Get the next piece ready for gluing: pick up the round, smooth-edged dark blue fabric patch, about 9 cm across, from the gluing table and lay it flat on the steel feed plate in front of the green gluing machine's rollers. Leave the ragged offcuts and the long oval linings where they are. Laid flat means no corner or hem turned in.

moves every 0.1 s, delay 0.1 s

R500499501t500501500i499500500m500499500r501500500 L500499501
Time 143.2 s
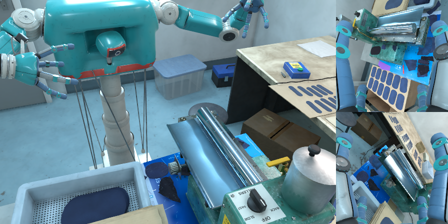C538 R429590406580537547554490416126t500427623i572500623m500572623r428500623e340610420 L568580480466553423408500540126t500573623i573500623m500427623r427500623e570613555

R503505502499502501500t500509500i491500500m500491500r509500500
R509515503497505502500t500512500i488500500m500488500r512500500
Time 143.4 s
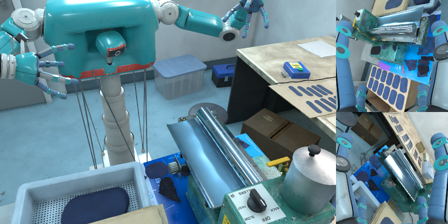C538 R429590407580537546553490416126t500428623i572500623m500572623r428500623e340610420 L568580480466553423408500540126t500573623i573500623m500427623r427500623e570613555

R516527506495508503500t500511500i489500500m500489500r511500500
R522538509493510504500t500508499i490500499m500490499r510500499
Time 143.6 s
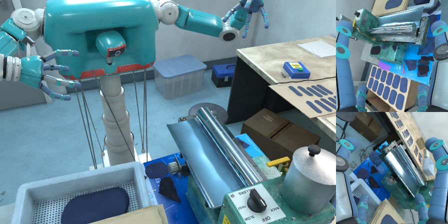C538 R432595407582540541549489414113t500437624i563500624m500563624r437500624e340611421 L568580480466553423408500540126t500573623i573500623m500427623r427500623e570613555

R524543513492512505500t500506500i490500500m500490500r510500500
R524543515492513505500t500505500i489500500m500489500r511500500
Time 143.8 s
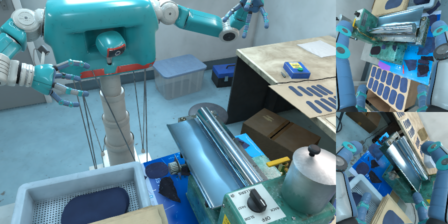C538 R437604409583545532543485411103t500442623i558500623m500558623r442500623e339615423 L568580480466554423408500540126t500573623i573500623m500427623r427500623e570613555

R523543517492514505500t500506500i488500500m500488500r512500500
R523543519491514505500t500507500i490500500m500490500r510500500
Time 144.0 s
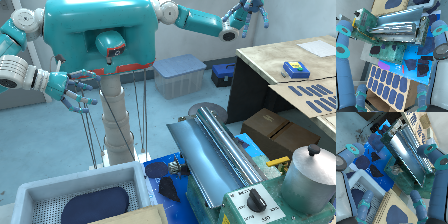C538 R443615412584550521534482408094t500444623i551500623m500551623r449500623e338618424 L568580480466554423408500540126t500573623i573500623m500427623r427500623e570613555

R522542520491514505500t500508500i496500500m500496500r504500500
R523542520491513505500t500508500i496500500m500496500r504500500
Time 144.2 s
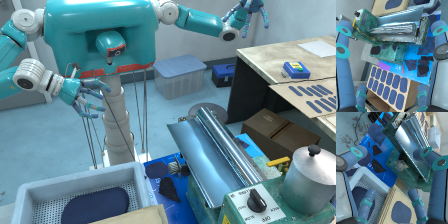C538 R448624416583554509525477406083t500449623i545500623m500545623r455500623e337621426 L568580480466554423408500540126t500573623i573500623m500427623r427500623e570613555

R523542519491513505500t500501500i499500500m500499500r501500500
R523542517492514505500t500499500i492500499m500492499r508500499
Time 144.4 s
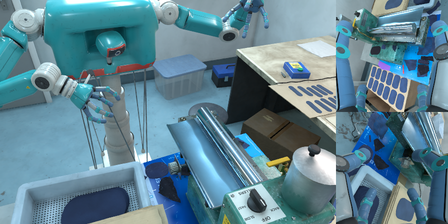C538 R453634420582558498517471406078t500454623i544500623m500544623r456500623e340625427 L568580480466554423408500540126t500573623i573500623m500427623r427500623e570613555

R524543516492514505500t500503500i499500500m500499500r501500500
R525543514491514505500t500504500i496500500m500496500r504500500
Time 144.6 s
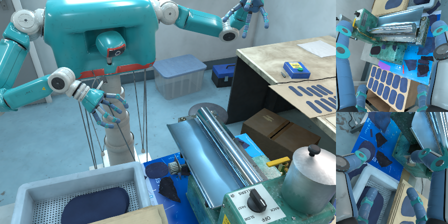C538 R458644423579560486509467406076t500452623i541500623m500541623r459500623e346632430 L568580480466554423408500540126t500573623i573500623m500427623r427500623e570613555

R526543511491514505500t500509499i492500499m500492499r508500499
R526543508492513505500t500501500i500500499m500500499r500500499
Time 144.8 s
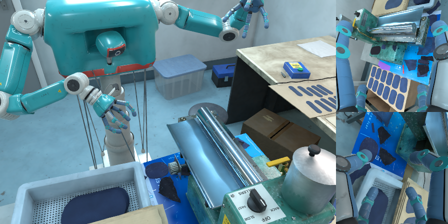C538 R463654426574562474501461408072t500456623i541500623m500541623r459500623e353641434 L568580480466554423408500540126t500573623i573500623m500427623r427500623e570613555

R527543505492512505500t500501500i503500500m500503500r497500500
R528544502492512505500e536520526
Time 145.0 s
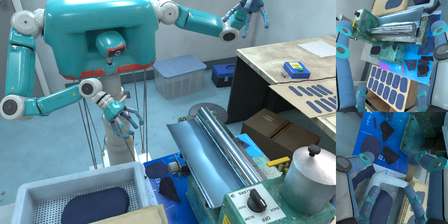C538 R469664427569563464494456411066t500458623i537500622m500537622r463500622e361648440 L568580480466554423408500540126t500573623i573500623m500427623r427500623e570613555

R526540500493511505500e533514522
R522534498494509504500e529510519
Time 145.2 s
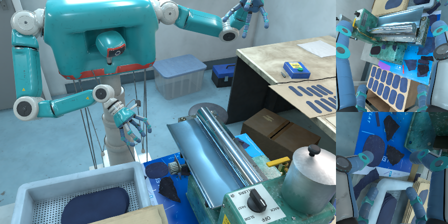C538 R475674427563563455488450414071t500458623i541500623m500541623r459500623e369652446 L568580480466554423408500540126t500573623i573500623m500427623r427500623e570613555

R517526498496506502500e523506515
R513519497497504502500e517503511
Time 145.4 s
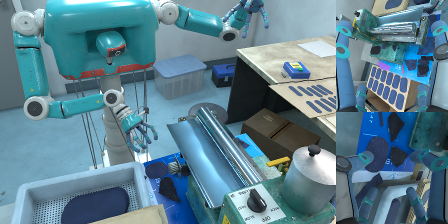C538 R480681426559563449484447417071t500458623i542500623m500542623r458500623e376654451 L568580480466554423408500540126t500573623i573500623m500427623r427500623e570613555

R508511498498503501500e511501506
hold
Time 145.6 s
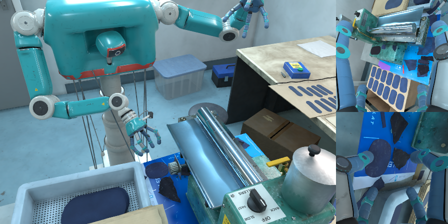C538 R482685425556563446483445418071t500458623i542500623m500542623r458500623e380655453 L568580480466554423408500540126t500573623i573500623m500427623r427500623e570613555

hold
hold
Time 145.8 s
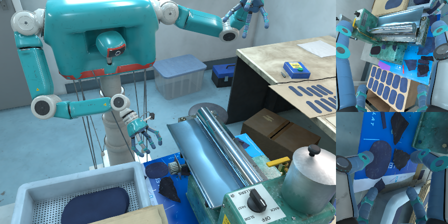C538 R482685425556562445482445419071t500458623i542500623m500542623r458500623e381655454 L568580480466553423408500540126t500573623i573500623m500427623r427500623e570613555

hold
hold
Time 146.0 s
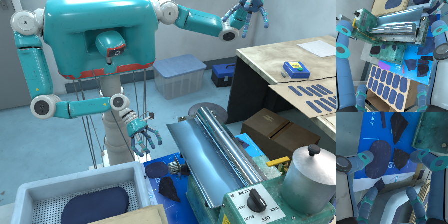C538 R482685425556562445482445419071t500458623i542500623m500542623r458500623e381655454 L568580480466553423408500540126t500573623i573500623m500427623r427500623e570613555

R499498500
hold
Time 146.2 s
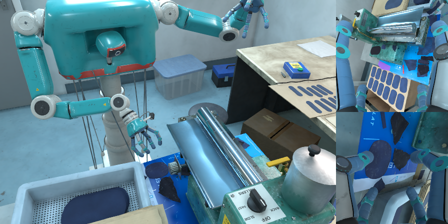C538 R482685425556562445482445419071t500458623i542500623m500542623r458500623e381655454 L568580480466553423408500540126t500573623i573500623m500427623r427500623e570613555

hold
R501499499
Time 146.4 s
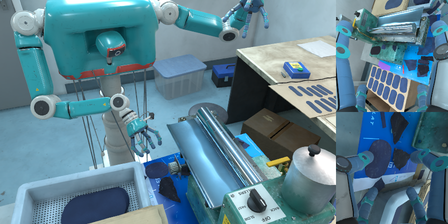C538 R482685425556562445482445419071t500458623i542500623m500542623r458500623e381655453 L568580480466553423408500540126t500573623i573500623m500427623r427500623e570613555

R505502494
R509505488
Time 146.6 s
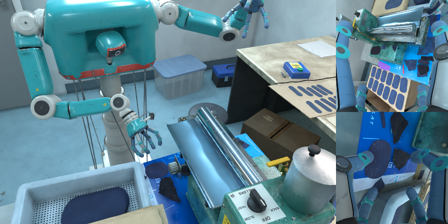C538 R483685425556562445482445419071t500458623i542500623m500542623r458500623e381655453 L568580480466553423408500540126t500573623i573500623m500427623r427500623e570613555

R512507484
R514508483
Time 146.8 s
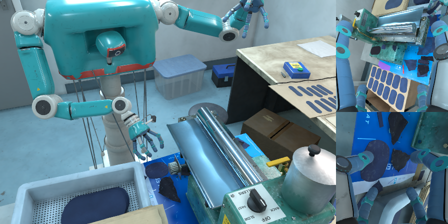C538 R485687421556562445482445419071t500458623i542500623m500542623r458500623e383654453 L568580480466553423408500540126t500573623i573500623m500427623r427500623e570613555

R513509482
R512510484
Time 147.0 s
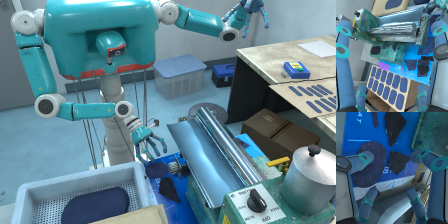C538 R488689417556562445482445419071t500458623i542500623m500542623r458500623e386653452 L568580480466553423408500540126t500573623i573500623m500427623r427500623e570613555

R509511488
R505512494
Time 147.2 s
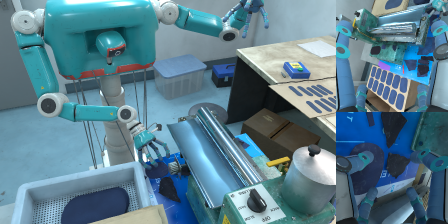C538 R491692414556562445481445419071t500458623i542500623m500542623r458500623e389652452 L568580480466554423408500540126t500573623i573500623m500427623r427500623e570613555

R501510498
R500507500
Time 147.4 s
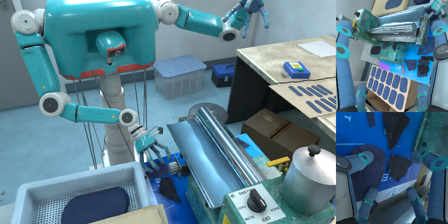C538 R491695413556562445481445419071t500458623i542500623m500542623r458500623e391651452 L568580480466554423408500540126t500573623i573500623m500427623r427500623e570613555

R500503501
R499501501500500501500t500499500
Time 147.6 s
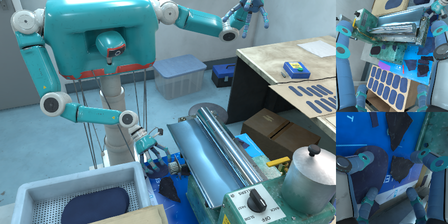C538 R492695413556562445481445419070t500458623i542500623m500542623r458500623e391651453 L568580480466553423408500540126t500573623i573500623m500427623r427500623e570613555

Re500498497
Rt500498500r498500500
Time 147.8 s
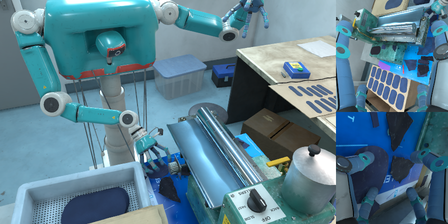C538 R492696413556562445482445419070t500459623i542500623m500542623r459500623e391651453 L568580480466553423408500540126t500573623i573500623m500427623r427500623e570613555

R499501500
Rt500497500
